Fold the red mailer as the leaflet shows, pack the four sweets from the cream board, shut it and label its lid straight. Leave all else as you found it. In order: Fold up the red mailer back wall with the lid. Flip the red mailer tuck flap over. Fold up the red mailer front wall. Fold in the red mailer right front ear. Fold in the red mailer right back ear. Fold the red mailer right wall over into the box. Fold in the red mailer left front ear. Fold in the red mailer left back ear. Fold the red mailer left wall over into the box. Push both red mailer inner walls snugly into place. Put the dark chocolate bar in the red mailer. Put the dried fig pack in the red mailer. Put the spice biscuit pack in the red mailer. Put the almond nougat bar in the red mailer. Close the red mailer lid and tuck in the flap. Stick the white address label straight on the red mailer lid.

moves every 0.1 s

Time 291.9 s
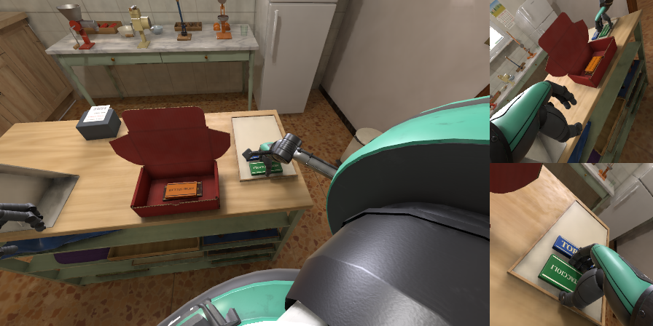C550 R522635362500600500484500599057t514511624i521583625m504583625r487584622l472585609e593584283 L391598283506599512454514412036t515478624i524428626m506428625r490460566l479461560e394569178 E465548

R500504501t502518498i500492499m500496499
R500504502t501500500i500499500m500499500
R500504502
R500504501t501496500i500501500
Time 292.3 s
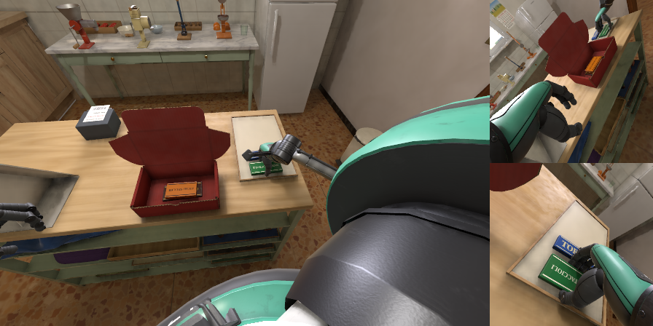C550 R522636362500600501484499599054t515512624i521582625m504581625r487583622l472585609e592585283 L391598283506599512454513412036t515478624i524428626m506428625r490460566l479461560e394569178 E465548

R500505500t501498500
Rm501502500
R501505500
hold
Rm500503501
hold
Rt499500500i500497500m500499501r500497500l500497500
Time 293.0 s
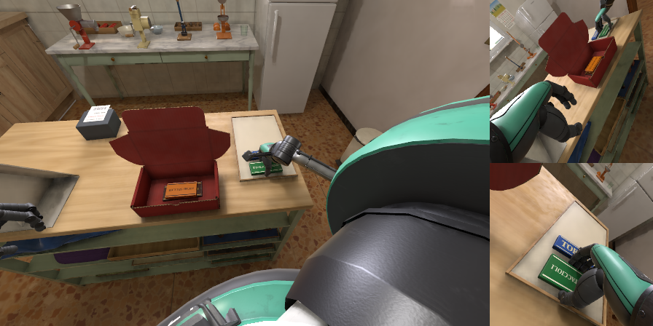C550 R522636362500600502484498599055t516512624i521582625m504581625r487583622l472585609e592585282 L391598283506599512454514412036t515478624i524428626m506428625r490460566l479461560e394569178 E465548

Ri500495500m500496500r500495500l500495500
Ri500495500r500495500
Ri500495500m500495500r500495500l500495500
Ri500501500r500500499l500495500
Rl500495500
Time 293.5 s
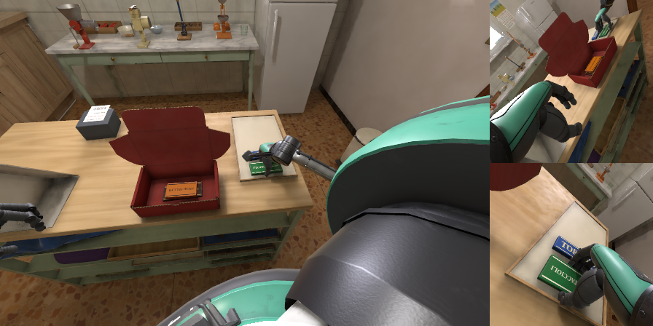C550 R522636362500600503484497599053t515510624i521578625m504578625r487578622l472577609e592585282 L391598283506599512454513412036t515478624i524428626m506428625r490460566l479461560e394569178 E465548

Ri500500501m500501500r500499500l500498500
Rt500507500i500496500m500499500r500499500
Rt500512499i500493499m500497499
Rt501516499i500492499m500495500r500498500
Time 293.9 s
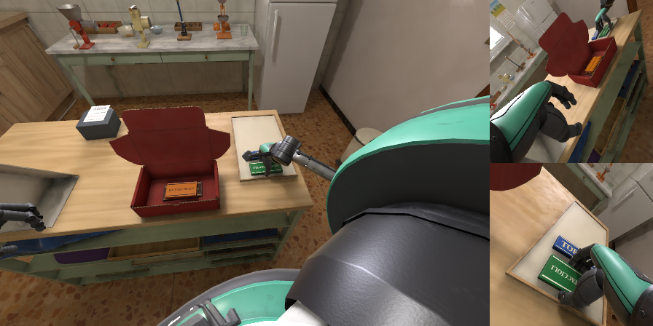C550 R522637362500600502484498599051t515512624i521578625m504578625r487578622l472575609e592585282 L391598283506599512454514412036t515478624i524428626m506428625r490460566l479461560e394569178 E465548

hold
Rt501516499i500492499m500495500l500499500
Rr500497500
R500504500
R501500499
R501495499
R501485500
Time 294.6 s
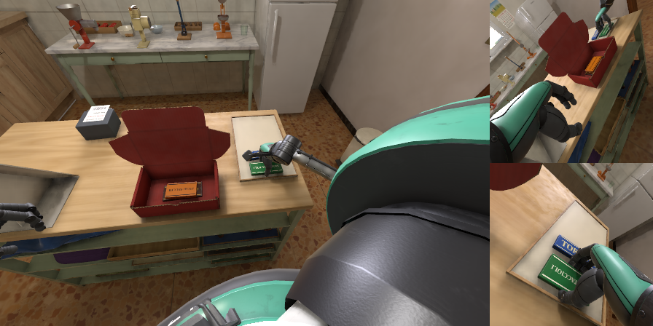C550 R522636361500600501484499599050t516513625i521578625m504578625r487578622l472574609e593584282 L391598283506599512454513412036t515478624i524428626m506428625r490460566l479461560e394569178 E465548

R500475499
R500469498
R501468498499500500500e506490509
R500479499
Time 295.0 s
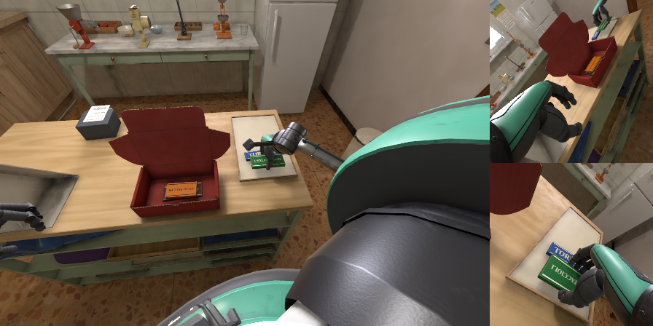C550 R522624361499600501484499599050t516512625i521578625m504578625r487578622l472574609e595582284 L391598283506599512454513412036t515478624i524428626m506428625r490460566l479461560e394569178 E465548

R500492500
hold
Rt499516498
R499497498
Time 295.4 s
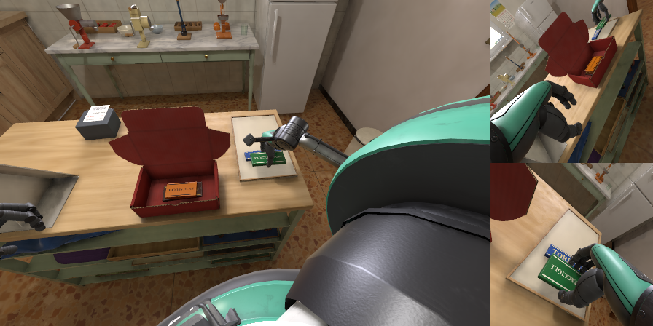C550 R522622361499600500484500599050t516512625i521578625m504578625r487578622l472574609e595581285 L391598283506599512454513412036t515478624i524428626m506428625r490460566l479461560e394569178 E465548

R495484492
R487472484499500499500
R473475469493500496500
R461484457487501493500
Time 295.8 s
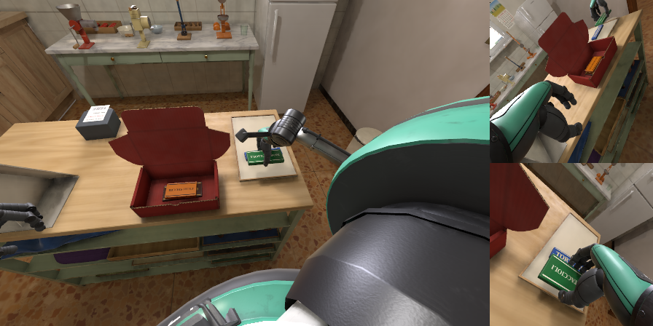C550 R516614354502600496485504599050t515513625i521578625m504578625r487578622l472574609e592582289 L391598283506599512454513412036t515478624i524428626m506428625r490460566l479461560e394569178 E465548

R454489452486501490500
R451490453490500489500
R446491463500500496500
R442493474509500504500
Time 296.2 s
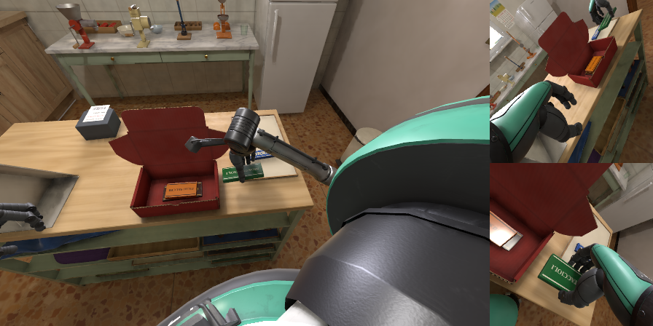C550 R497610335513598485487516598050t515513625i521578625m504578625r487578622l472574609e572589300 L391598283506599512454513412036t515478624i524428626m506428625r490460566l479461560e395569177 E465548

R441498486512500509500
R442501497511500511500
R442502503506500508500
R441503505
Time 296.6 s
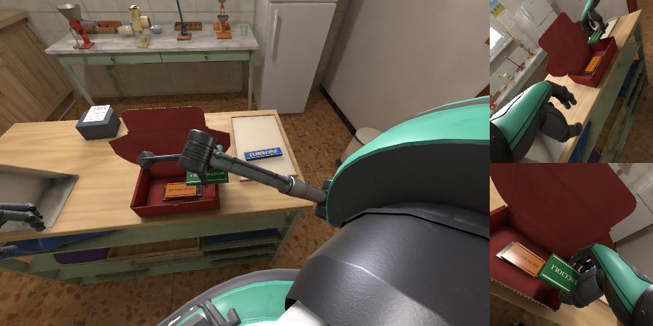C550 R471609333501600500486501599050t515513625i521578625m504578626r487578622l472574609e553594301 L391598283506599512454513412036t515478624i524428626m506428625r490460566l479461560e394569178 E465548

R442508505
R447514505e456496502
R466527503501500501500e477499498
R485538502e497504493
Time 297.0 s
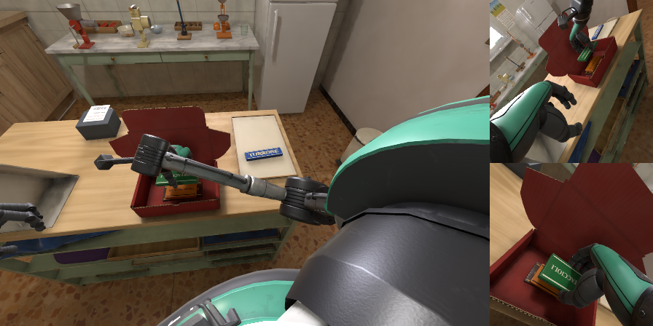C550 R450616334501600500487500599050t515513625i521578625m504578626r487578622l472574609e535594302 L391598283506599512454513412036t515478624i524428626m506428625r490460566l479461560e395569178 E465548

R497540501e506506492
R501533500
R501525500
R500516500i499492499m501494498r501497499
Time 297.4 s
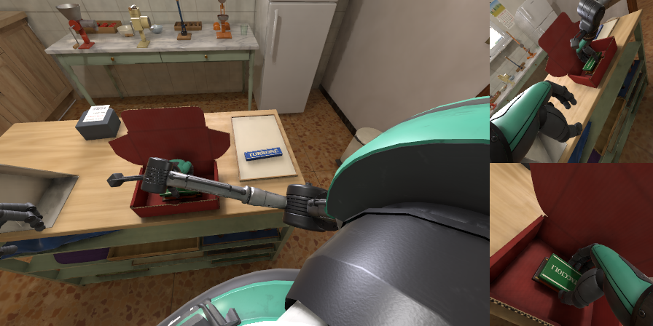C550 R449630335500600500486500599050t515513625i521578625m504578626r487578622l472574609e537596299 L391598283506599512454513412036t515478624i524428626m506428625r490460566l479461560e394569178 E465548

R500508500
hold
hold
hold
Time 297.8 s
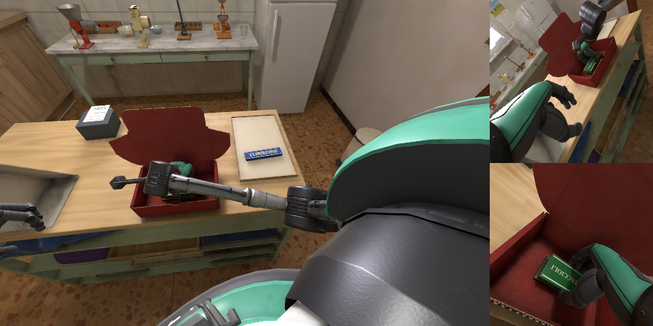C550 R449632335500600501486499599050t515512625i521578625m504578625r488578621l472574609e537596298 L391598283506599512454513412036t515478624i524428626m506428625r490460566l479461560e394569178 E465548

R500500500
hold
hold
hold
R500500500
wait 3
Rt499515498m500495499r500498500
Rt500507500i500496500m500498500r500499500
Rt500499500i500501500m501500500r501500500
Rm500501500r500501500l500501500
Rt500499500i500502500m500502500r500502500l500502500
Rt500498500i500502500m500502500r500503500l500503500
Rt500497500i500503500m500503500r500504500l500504500
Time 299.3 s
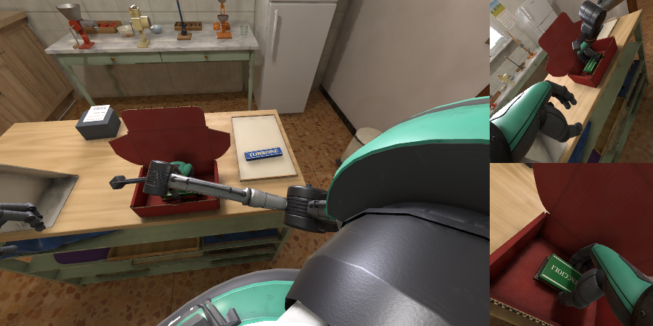C550 R449632335500600500486500599056t515509625i521580625m504580625r488580622l472577609e537596298 L391598283506599512454513412036t515478624i524428626m506428625r490460566l479461560e394569178 E465548

Rt500495500i500507500m500507500r500508500l500511500
Rt500497500l501510500
hold
Rm500502500
Ri500501500l500502500
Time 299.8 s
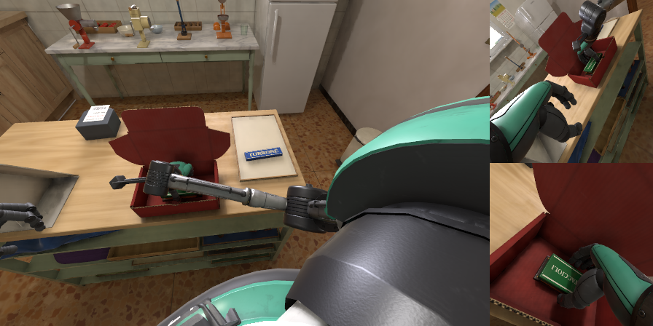C550 R449632335500600500487500599066t515506625i521587625m504587625r488587622l473587609e537596298 L391598283506599512454513412036t515478624i524428626m506428625r490460566l479461560e394569178 E465548

hold
R501492500l500502500
R501482500
R503469500
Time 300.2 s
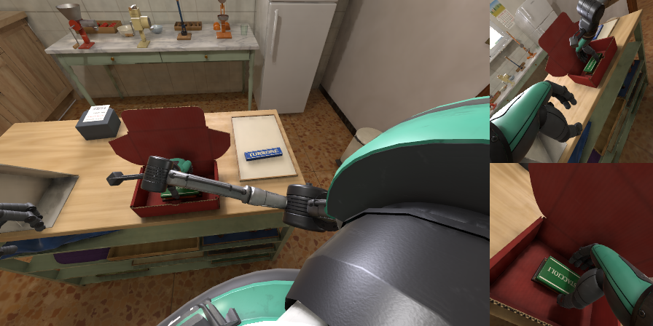C550 R449627335500600500487499599066t515506625i521587626m504587625r488588622l473589609e537596299 L391598283506599512454513412036t515478624i524428626m506428625r490460566l479461560e394569178 E465548

R507459499
R523463498
R544476497
R559489496e554500501
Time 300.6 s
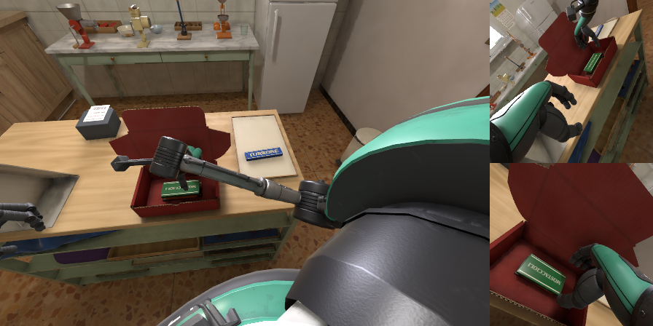C550 R462613334499600501486499599066t515506625i521587626m504587625r488588622l473588609e544595301 L391598283507599512454514412036t515478624i524428626m506428625r490460566l479461560e395569178 E465548

R564495495499499499500e562495498
R565496496495499495500e557491497
R564496499490499489500e546487499
R561500509488499489500e542484500
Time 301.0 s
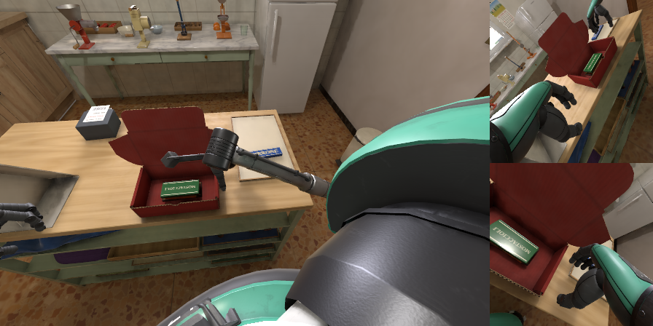C550 R489612333508599492485509599066t515506625i521587626m504587625r488588622l473588609e567592300 L391598283506599512454514412036t515478624i524428626m506428625r490460566l479461560e394569178 E465548

R557503523489499494500
R552506535496499501500
R546507543507499508500
R539505548512499509500
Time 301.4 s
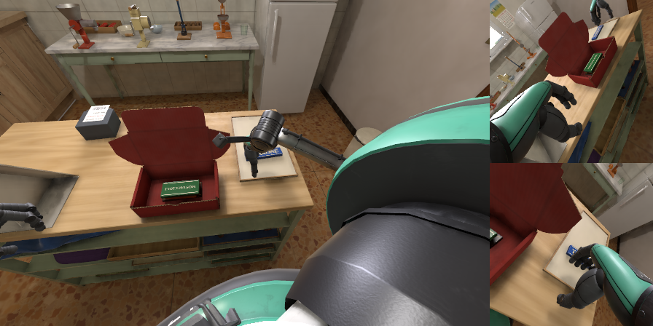C550 R510614348504600492483509598066t515506625i521587626m504587625r488588622l473588609e588582295 L391598283506599512454513412036t515478624i524428626m506428625r490460566l479461560e394569177 E465548

R531500552511499506500
R523497555507499503500
R517496558503499501500
R512506549501499500500
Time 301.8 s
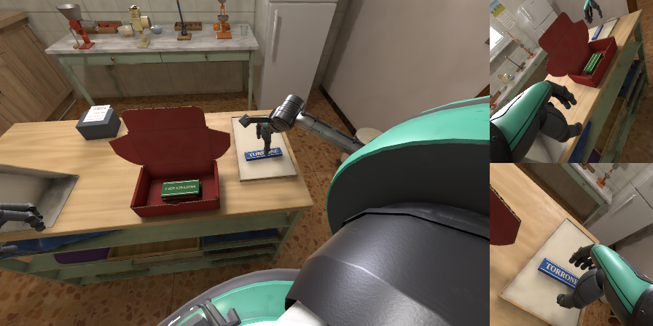C550 R520613372500600499481500598066t515506625i521587626m504587625r488588622l473588609e594576296 L391598283506599512454513412036t515478624i524428626m506428625r490460566l479461560e394569178 E465548

R508521534
R505530517
R502528506
R499520500
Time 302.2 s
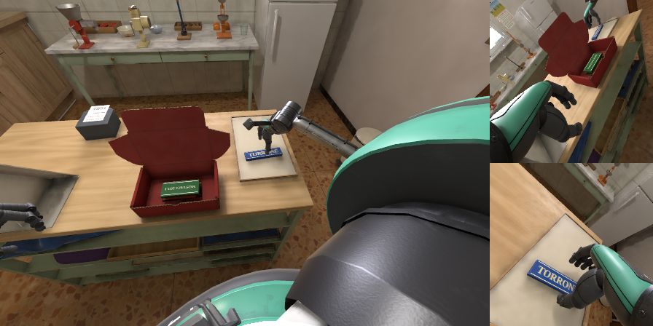C550 R521624378500600499481500598066t515506625i521587626m504587625r488588622l473588609e590578298 L391598283506599512454513412036t515478624i524428626m506428625r490460566l479461560e394569178 E465548

hold
hold
hold
R500510500501500500500t500502500i500497500m500497500r500497500l499499500
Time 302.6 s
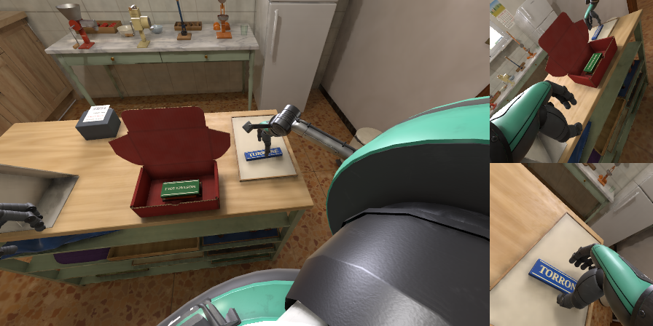C550 R521626378500600500481500598066t515506625i521587626m504587625r488588622l473588609e590579297 L391598283506599512454513412036t515478624i524428626m506428625r490460566l479461560e394569178 E465548

R500519500t500508500i500492500m500495500r500495500l499494500
R500523500501500500500t500510500i500495500r500495500l499493500
R500520500t500504500i500495500m500495500r500495500l500495499
R500517499t500503500i500496500m500495500r500495500l500499499
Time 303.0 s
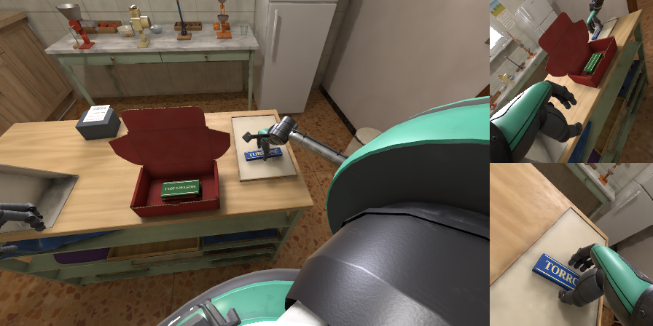C550 R521635378500600501481499598052t515514625i521580626m504581625r488581622l472580610e588582295 L391598283506599512454513412036t515478624i524428626m506428625r490460566l479461560e394569178 E465548

R501512500i500498500m500499500
R500506500t501515498i500493499m500497500
Rt500502500i500498500m499500500
Rt501513498i500494499m500496499
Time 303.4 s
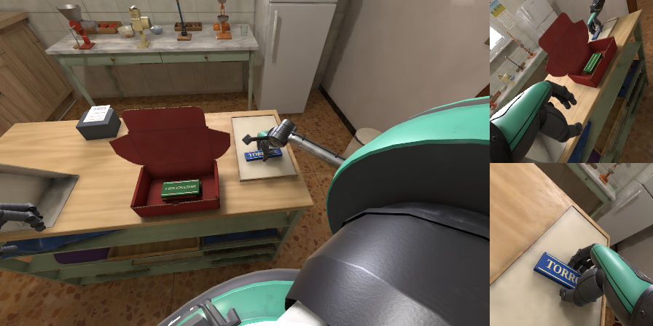C549 R521637379500600501481499598044t515517624i521575625m504579625r488578622l472581609e588583295 L391598283506599512454514412036t515478624i524428626m506428625r490460566l479461560e394569178 E465548

R501504501t500498500i500503500m500499500
Rt500502500i500498500m500498500r500497500l500497500
Rt500504501i500501501m500496501r500495500l500495500
Rt500504500i500501500l500495500
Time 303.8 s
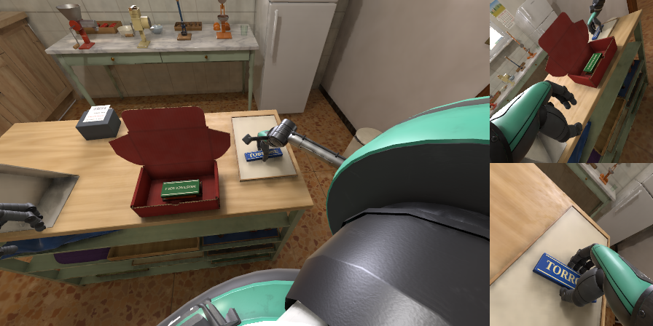C550 R521636379500600501481499598042t515518625i521575626m504575625r488575622l472577609e588583295 L391598283506599512454514412036t515478624i524428626m506428625r490460566l479461560e394569178 E465548

Rm500495500r500495500l500495500
Rt500505500i500501500m500495500r500495500l500495500
Rm500495500r500495500l500495500
Rt500502500i500499500m500500499r499500500l500498500
Rt500508499i500496500m500499499r500499500
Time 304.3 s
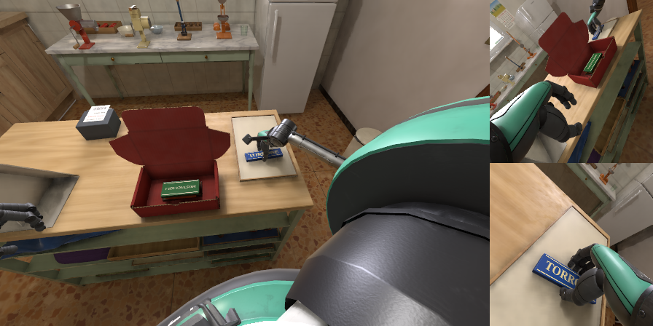C550 R521636379500600501481499598040t515518625i521576625m504571626r488571622l472571609e588582295 L391598283506599512454514412036t515478624i524428626m506428625r490460566l479461560e394569178 E465548

Rt501514497i500494499m500498499r500498499
Rt501516497i500494499m500497499
Rt501516497i500494499m500495499l500499500
Rm500494499l500498500
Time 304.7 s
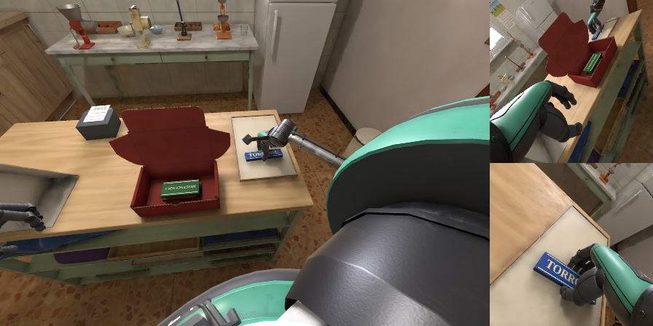C550 R521637379500600501481499598036t516520624i521571625m504571625r487571621l472570609e588582295 L391598283506599512454514412036t515478624i524428626m506428625r490460566l479461560e394569178 E465548

hold
Rt500516497
Rl500499500
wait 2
R501500501
R501495501
R500485501
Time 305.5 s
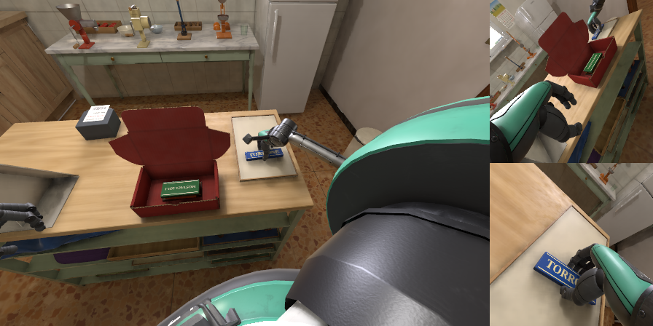C550 R522635378500600501481499598035t516521624i521571625m504571626r487571621l472568609e588582294 L391598283506599512454513412036t515478624i524428626m506428625r490460566l479461560e394569177 E465548

R500475500500500500500e507490506
R500468499
R499467500
R499478500
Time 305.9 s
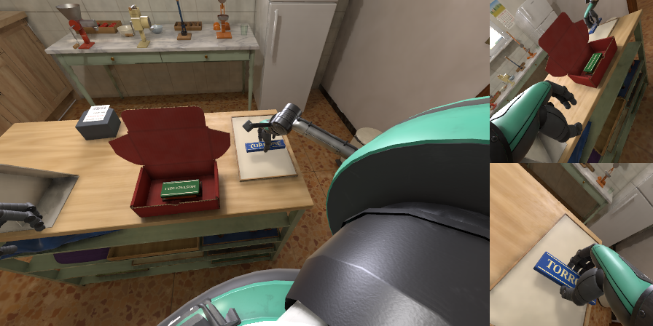C550 R521623378500600501481499598035t516521624i521571625m504571626r487571621l472568609e591578297 L391598283506599512454513412036t515478624i524428626m506428625r490460566l479461560e394569178 E465548

R500492500499500500500
hold
hold
R498484491t499515497m501494498
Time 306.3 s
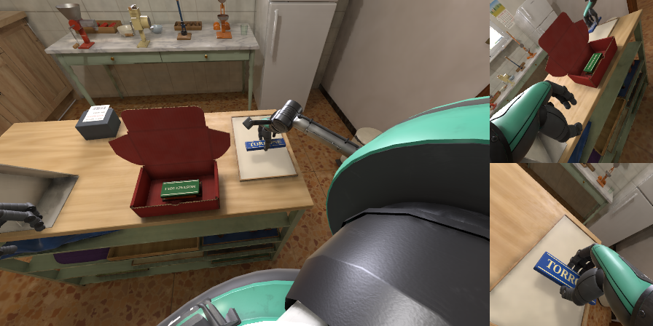C550 R521622378500600500481500598035t516521624i521571625m504571626r487571621l472568609e591577298 L391598283506599512454513412036t515478624i524428626m506428625r490460566l479461560e394569177 E465548

R496471480
R491476461
R485488445499501499500
R478493439494502497500
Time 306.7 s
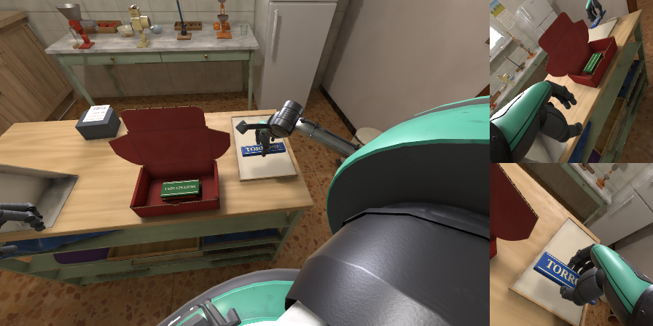C550 R516613360500600499482501598035t516521624i521571625m504571625r487571621l472568609e594576294 L391598283506599512454513412036t515478624i524428626m506428625r490460566l479461560e394569178 E465548

R472493440488502494500
R464492445486501491500
R457491451488501489500
R449491460498501494500
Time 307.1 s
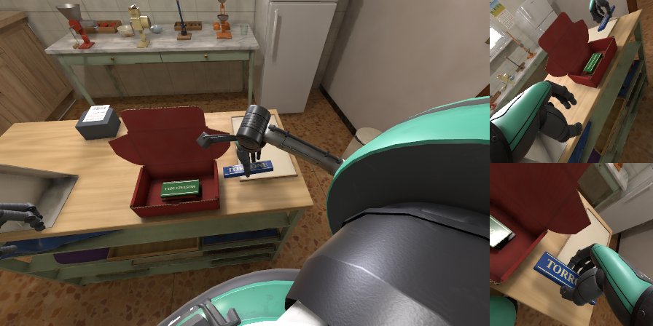C550 R501610337512598484486518597035t516521624i521571625m504571625r487571621l472568609e581584300 L391598283506599512454513412036t515478624i524428626m506428625r490460566l479461560e394569177 E465548

R444492470508500501500
R443496483512500508500
R444500494511501512500
R443502501507501509500
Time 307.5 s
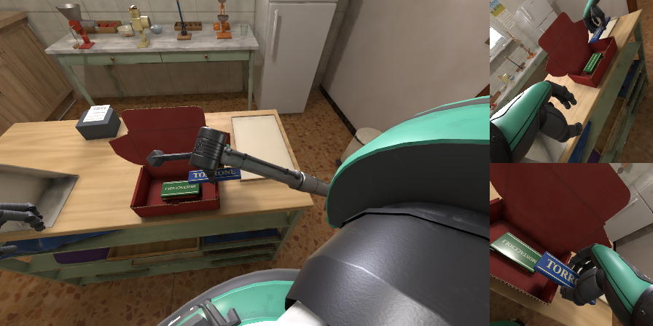C550 R477609332502600499486501599035t516521624i521571625m504571625r487571621l472568609e561591303 L391598283506599512454513412036t515478624i524428626m506428625r490460566l479461560e394569178 E465548

R442503504t498515497r501498500e448504506
R442504505
R446508505
R461522503
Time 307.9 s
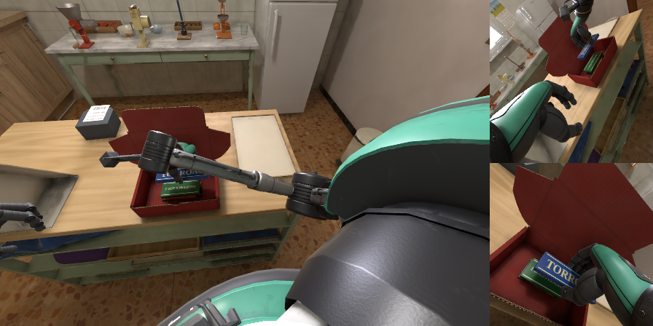C550 R453612334501600500486500599035t515521624i521571625m505571625r488572622l472568609e540592304 L391598283506599512454513412036t515478624i524428626m506428625r490460566l479461560e395569178 E465548

R477534502
R492536502
R499530501500501501500
R501522501
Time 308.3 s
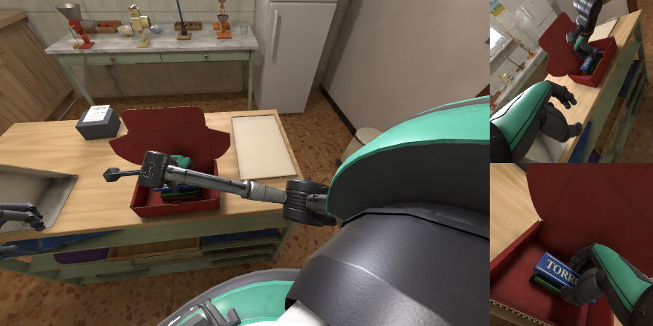C550 R449626335500600500487500599035t515521624i521571625m505571625r488572622l472568609e536594301 L391598283506599512454513412036t515478624i524428626m506428625r490460566l479461560e394569178 E465548

R500515500
R500508499
hold
hold
hold
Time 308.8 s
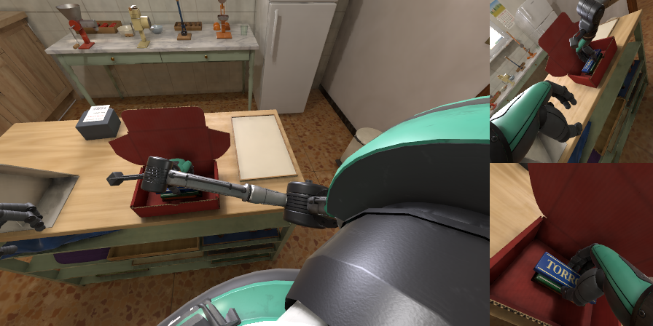C550 R449628335500600501487499599035t514521624i521571625m505571625r488572622l472568609e537595300 L391598283506599512454513412036t515478624i524428626m506428625r490460566l479461560e394569178 E465548

Rt500507499i500497500m500497500r500499500
Rt500501500i500500501m500499500r500500501
R501502500t500499500i500501500m500501500r500501500l500501500
Rt500499500i500502500m500502500r500502500l500502500
Rt500498500i500502499m500503500r500503499l500503500
Rt500497500i500503500m500504500r500503500l500504500
Rt500494500i500506500m500509500r500507500l500510500
